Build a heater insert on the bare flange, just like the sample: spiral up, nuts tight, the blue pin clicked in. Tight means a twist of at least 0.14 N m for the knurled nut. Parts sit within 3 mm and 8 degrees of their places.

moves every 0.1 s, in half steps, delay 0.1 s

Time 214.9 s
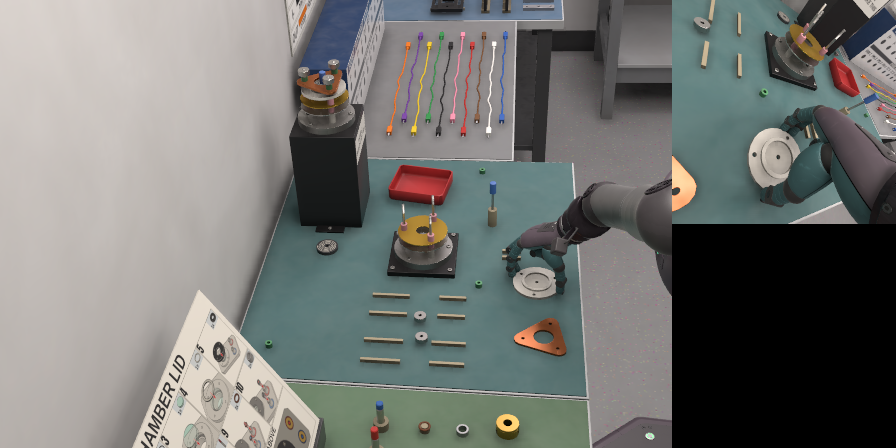C537 R570792591500600500424500565080t515498624i524593625m506594625r490541562l479539557e596694502

R502494501e512510490
R502492501t500510501i499494501m500496500r499500499e511504493
R501492503t500509500i500495500m500495500l500501499
R501492503t500508500i500495500m500494500r500501499
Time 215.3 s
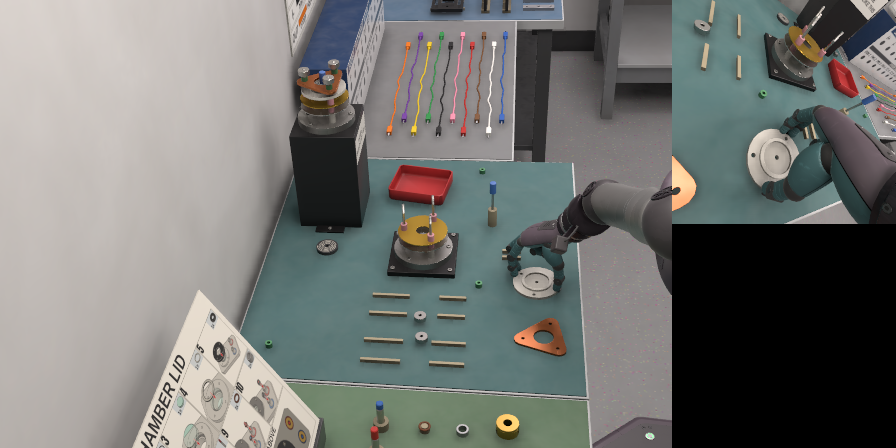C537 R570791591500600500424500565067t515507625i523587626m506591625r490540562l479539556e598694501

Rt500508500i500494500m500494500r500501498l500501498
R502500501t500510499i500494500m500493500
Rt500510499i500495500m500492500l500500498
Rr500501499
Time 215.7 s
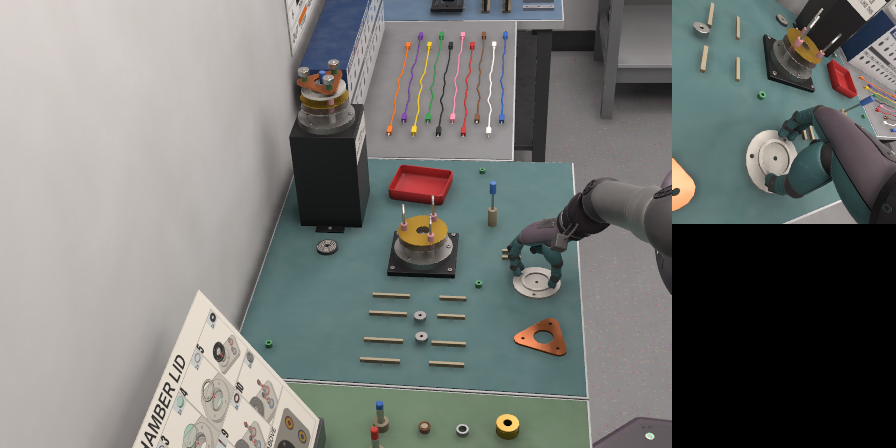C537 R570790591500600500424500565049t515517625i523580625m506583625r490541560l478541554e598694501

R501500503m500496499
Ri500493499m500496499
Rm500497500r500499501l501500501
Rt500499500i500497500m500501501
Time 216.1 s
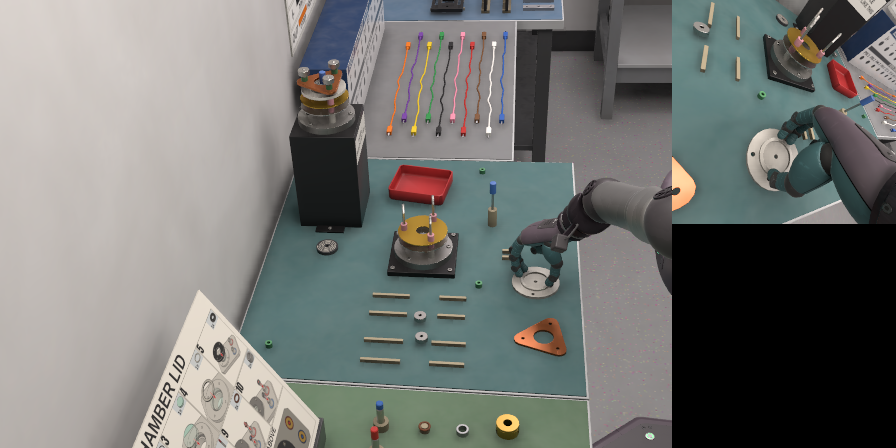C537 R570790591500600500424500565040t515521624i524576625m506577624r490542559l478540553e598694501

R502500501t500498500i500501500m500500501r500500502l501499503
R501500503t500484501i500515501m500512501r500500502l501498503
R499500504t500472500i501529500m500525500l500498503
Rt500467498i500532498m500527500r500500502l500499502
